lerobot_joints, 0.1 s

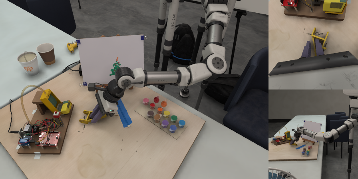R joints 10 64 78 80 126 59 -14, 658 -576 26, 17 -59 -79, -96 -29 2, 17. Torso joints 605. Camera 1168 -456 694, -70 6 -71, 8 100 1
{"j1.pos": 9.5, "j2.pos": 64.1, "j3.pos": 77.5, "j4.pos": 79.8, "j5.pos": 125.5, "j6.pos": 59.2, "j7.pos": -13.8, "grip.pos": 15, "t1.pos": 605.4}

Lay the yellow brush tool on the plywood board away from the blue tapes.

{"j1.pos": 9.5, "j2.pos": 64.0, "j3.pos": 77.5, "j4.pos": 79.8, "j5.pos": 125.7, "j6.pos": 59.2, "j7.pos": -14.1, "grip.pos": 0, "t1.pos": 605.4}
